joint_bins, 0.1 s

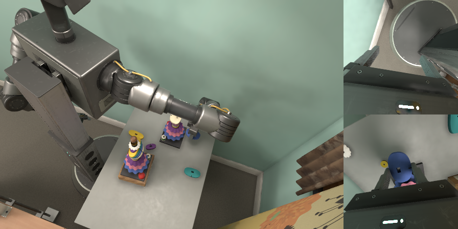R joints 67 73 -110 109 -52 -19 20, 328 -483 841, 0 0 -100, -98 -19 0, 55. L joints -43 4 -15 80 -2 -17 130, 43 164 580, 30 -22 -93, -86 -48 -16, 110. Torso joints 848. Base. Camera -284 -640 1967, 48 25 -84, 58 -81 9

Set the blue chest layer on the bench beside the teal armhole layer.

123 135 128 133 133 125 146 119 128 128 128 128 128 128 128 255 128 128 128 128
